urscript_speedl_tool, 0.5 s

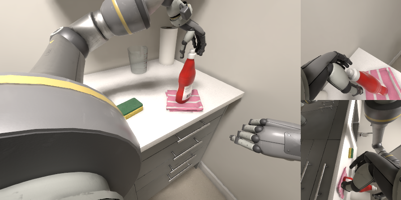R 219 250 174, 3 71 70, -99 -9 13, 25, tips 12 13 104, 13 65 105, 6 36 62, -8 34 55, -18 33 50. L 148 147 461, 2 100 2, -93 3 -36, 62, tips 12 -2 104, 18 -77 106, 3 -77 105, -11 -77 102, -23 -78 91. Camera 359, 0 61 79, 100 0 0

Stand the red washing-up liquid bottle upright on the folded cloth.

speedl(in_tool([0.000, 0.000, 0.000, 0.00, 0.00, 0.00]), a=5) # right
rq_move(175) # right
set_thumb([0.000, 0.000, 0.000]) # right
set_index([0.000, 0.000, 0.000]) # right
set_middle([0.000, 0.000, 0.000]) # right
set_ring([0.000, 0.000, 0.000]) # right
set_little([0.000, 0.000, 0.000]) # right
speedl(in_tool([-0.002, 0.024, -0.100, 0.03, -0.01, 0.00]), a=5) # left
rq_move(58) # left
set_thumb([0.000, 0.000, 0.000]) # left
set_index([0.000, 0.000, 0.000]) # left
set_middle([0.000, 0.000, 0.000]) # left
set_ring([0.000, 0.000, 0.000]) # left
set_little([0.000, 0.000, 0.000]) # left
